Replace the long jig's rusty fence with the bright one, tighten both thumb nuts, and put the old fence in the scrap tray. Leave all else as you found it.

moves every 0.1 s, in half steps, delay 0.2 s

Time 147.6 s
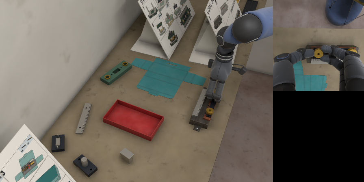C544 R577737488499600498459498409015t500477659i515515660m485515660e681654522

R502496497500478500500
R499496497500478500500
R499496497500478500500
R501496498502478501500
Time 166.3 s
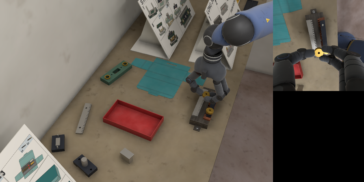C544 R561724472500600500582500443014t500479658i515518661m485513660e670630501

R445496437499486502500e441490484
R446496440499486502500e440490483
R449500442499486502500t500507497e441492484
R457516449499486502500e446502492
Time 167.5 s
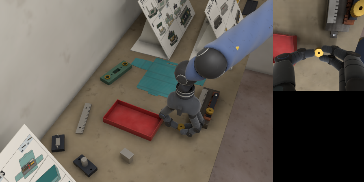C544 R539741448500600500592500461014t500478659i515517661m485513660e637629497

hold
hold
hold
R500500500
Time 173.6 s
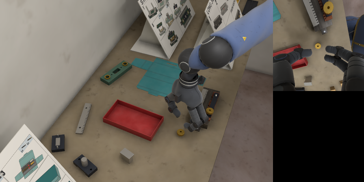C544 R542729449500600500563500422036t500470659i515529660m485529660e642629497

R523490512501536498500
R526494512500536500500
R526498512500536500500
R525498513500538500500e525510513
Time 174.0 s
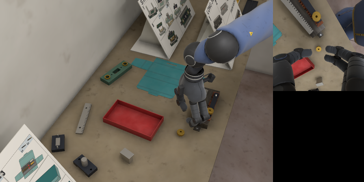C544 R546726452500600500539500408036t500470659i515529660m485529660e647629499

R525498513501538498500e526508512
R526498512501536498500e527506510
R525498513500536500500e537492495
R524498515500538500500e540488490
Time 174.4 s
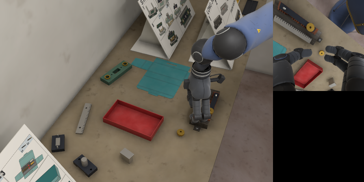C544 R552725455499600500511500401036t500470659i515529660m485529660e653631502

R523498512500536500500e531500500
R523498512500534500500e524510511
R524498515500536500500e525512513
R522498514501536498500
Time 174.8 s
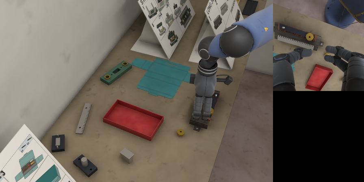C544 R557726459499600500483500402036t500470659i515529660m485529660e661630502

R521498511501532498500
R521500511500532500500
R521504511500532500500
R518508509500530500500
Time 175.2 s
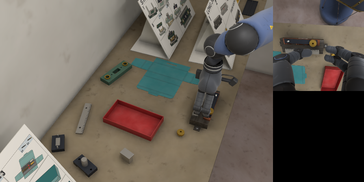C544 R562726462500600500457500410036t500470659i515529660m485529660e666632504

R514512504501528498500e512510510
R509514501501528498500e506508509
R503514499500526500500e502512511
R503516499500524500500
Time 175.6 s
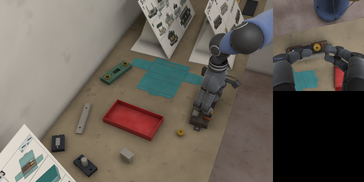C544 R566728465500600500437500423036t500470659i515529660m485529660e669635507

R501518498500514500500
R499516497
R499512497
R500510496
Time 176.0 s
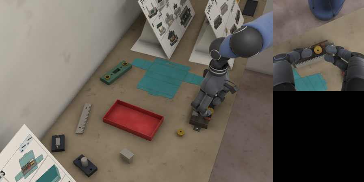C544 R567732465500600500425500434036t500470659i515529660m485529660e669637509

R502510497
R501508498
R501504498
hold
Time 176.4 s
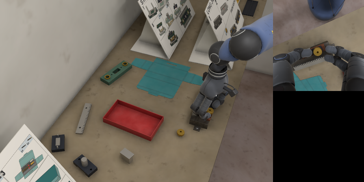C544 R567735465500600500425500434036t500470659i515529660m485529660e668638510

hold
hold
R499500497t500501499m500499499
R500504500t500503499i500498500m500497499
R500506500t500503500i500497500m500496500
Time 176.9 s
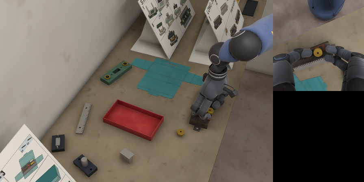C544 R567736465500600500425500434036t500470659i515529660m485529660e668639511

R500504500t500501500i500499500m500499500
Rt500504499i500497499m500497499
Rt500499500i500499500m500499500
Rt500502499i500497499m500497499
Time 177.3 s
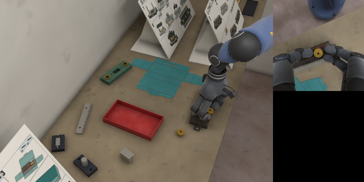C544 R567737465500600500425500434029t500474658i515526659m485525659e668640512

Rt500501501i500498501m500499501
Rt500502500i500499500m500499500
Rt500504501i500496501m500496501
Rt500504500i500495500m500495500
Rt500499500
Ri500495500m500495500
Ri500495500m500495500
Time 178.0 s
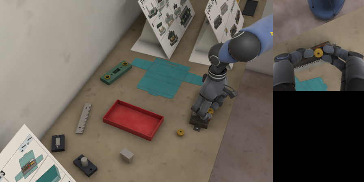C544 R567737465500600500425500434022t500476659i515521660m485520660e668640512

Ri500495500m500495500
Ri500495500m500495500
Rt500504499i500498499m500498499
Rt500511496i500494497m500494497
Rt500516493i500490494m500490494
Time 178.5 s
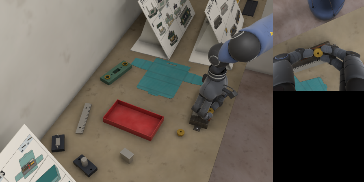C544 R567737465500600500425500434019t500474659i515516661m485515660e668640512

Rt500516492i500488493m500489493
Rt500516492i500486493m500487493
Rm500488494
hold
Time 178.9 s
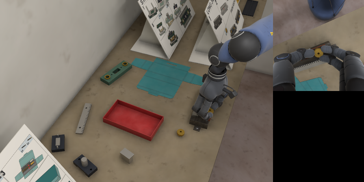C544 R567737465500600500425500434014t500478658i515515659m485514659e668640512

hold
R500496496501488498500
R500498496503472499500e503494495
R499498497502464501500
R501496498500458500500
R501496498500450500500e506500499
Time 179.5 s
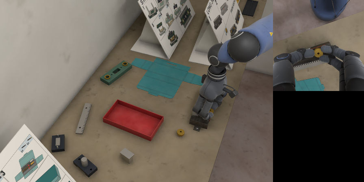C544 R567737465500600501432500427014t500478658i515515660m485513659e667639511

R501498498500446500500
R501498498500442500500e507498497
R499498497500438500500
R499496497502434501500
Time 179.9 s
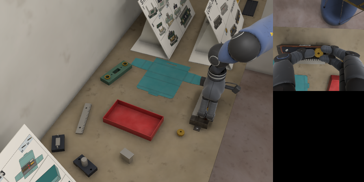C544 R567737465500600500463500407014t500478658i515515660m485513659e668638510

R501496498502432501500e507498497
R501498498500428500500
R499498497500426500500e507496497
R501496498500424500500
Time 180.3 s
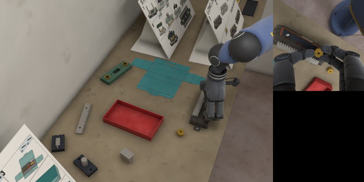C544 R567737465499600500512501401014t500478658i515516660m485513659e669637509

R501496498500420500500e508496495
R501498498500418500500
R501496498502418501500e508498495
R501496498500418500500
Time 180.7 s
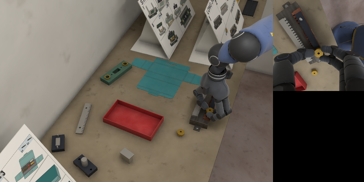C544 R567737465500600500566500425014t500478658i515516660m485513659e669636508

R501496498500418500500e509496496
R500496500500418500500
R500496500500418500500e508496495
R500496500499420502500
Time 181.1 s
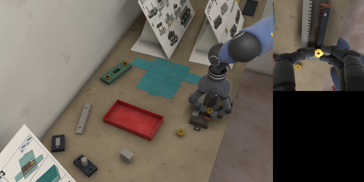C544 R567737465500600500598500479014t500478658i515515660m485513660e670635506

R500496500499420502500e509498496
R500498500500422500500
R498496499502424501500e506494494
R498496499499426502500
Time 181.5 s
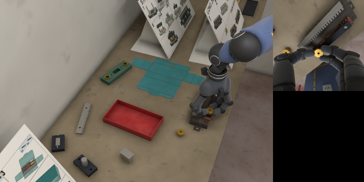C544 R567737465500600499592500540014t500478658i515515660m485513660e671634505

R498498499500430500500e496520521
R498496499500434500500
R498496499500436500500
R498498499500440500500
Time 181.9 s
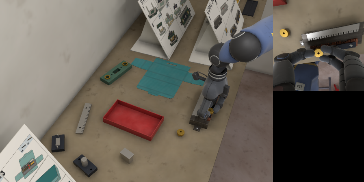C544 R567737465500600499556500583014t500478658i515515660m485513660e671634506

R497498498500444500500
R497498498500450500500
R497498498500456500500e504496498
R497498498500462500500
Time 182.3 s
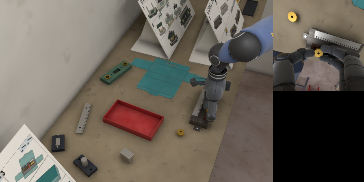C544 R567737466500600499512500599014t500478658i515515660m485513660e670635506

R497498498500468500500
R497498498500482500500
hold
hold
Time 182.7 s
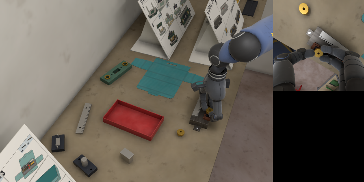C544 R567737466500600499482501598014t500478658i515515660m485513659e671634505

R499498497500500500500
hold
hold
hold
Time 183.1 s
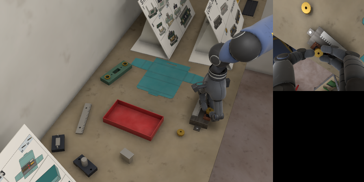C544 R567737466500600499479501598014t500478658i515515660m485513659e671634505

R499498497500500500500
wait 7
Rt500516491m500489495
Rt500509495i500492496m500494497
Rt500501500i500499500m500499500
Rt500499500i500501500m500501500
Rt500497500i500502500m500502500
Rt500497499i500503499m500503499
Rt500494500i500507499m500509499
Rt500496500i500508500m500511500
Rt500500501i500506500
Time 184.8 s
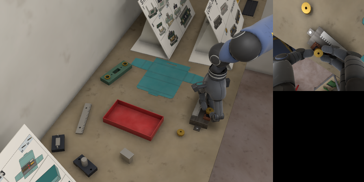C544 R567737466500600499479501598021t500474658i515519660m485517659e671634506

Rt500502500i500502501m500503501
hold
R501498498500508500500
R499498497501526498500t500501500m500499500
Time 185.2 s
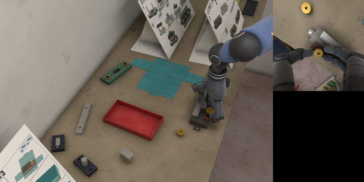C544 R567737466500600499479501598030t500473659i515525660m485526660e671634506

R498498499501540498500
R498498499500550500500e501506506
R499498497500558500500
R500496496502566501500
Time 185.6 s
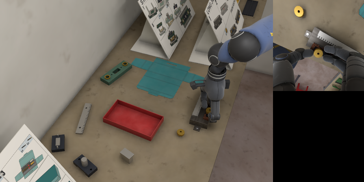C544 R567737466501600499502501600028t500474659i515525660m485525660e670634506

R499498497502572501500e501508510
R501498498500578500500
R502498497500584500500e501510510
R500498496500588500500
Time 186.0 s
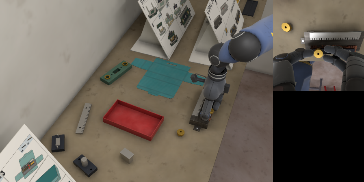C544 R567737466500600500552500585028t500474659i515525660m485525660e670635507

R499496497500590500500e499508509
R499496497500592500500
R499498497500592500500e499510509
R499500497500592500500
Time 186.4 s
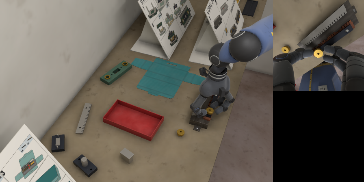C544 R567737466500600500594501533028t500474659i515525660m485525660e669637509

R499498497500592500500e499508509
R501496498500592500500
R502496497500592500500e500508507
R502500497500590500500
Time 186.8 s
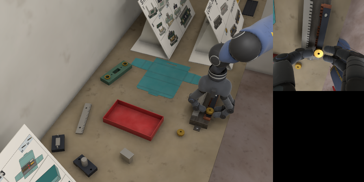C544 R567737466499600500593501463028t500474659i515525660m485525660e669638510

R499500497500592500500e497508508
R498498499500592500500
R499496497500590500500e496508507
R499498497500588500500e502502501
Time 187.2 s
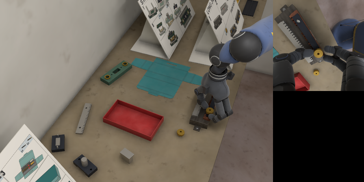C544 R567737465499600500546501411028t500474659i515525660m485525660e668640512

R499498497500586500500e511484483
R499498497500580500500e510484485
R501498498500574500500
R501500498500566500500e500508507
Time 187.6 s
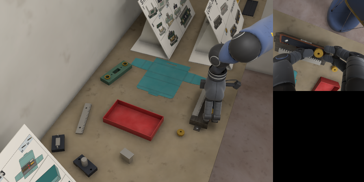C544 R567737465500600501481501402028t500474659i515525660m485525660e668638510

R501498498500560500500
R499496497500552500500
R499496497500544500500e501506506
R501498498500526500500
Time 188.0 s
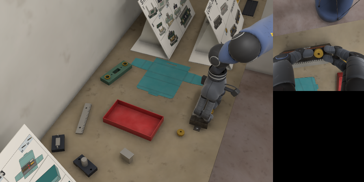C544 R567737465500600501436501423028t500474659i515525660m485525660e668638510

R502498497500508500500
hold
R499498497500500500500
Rt500502500i500497500m500497500
Rt500505500i500495500m500495500
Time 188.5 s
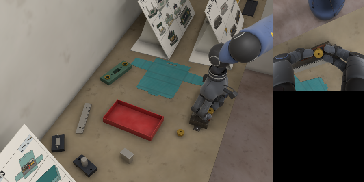C544 R567737465500600501424500434028t500474659i515525660m485525660e668639511

Ri500495500m500495500
Rt500499500i500494500m500495500
Ri500494500m500495500
Ri500495500m500495500
Ri500498500m500499500
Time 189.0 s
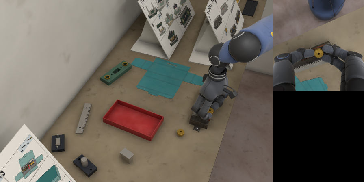C544 R567737465500600501424500434020t500477659i515520660m485520660e668639511

Rt500504498i500498498m500498498
Rt500509496i500495496m500496497
Rt500512495i500492495m500492496
hold
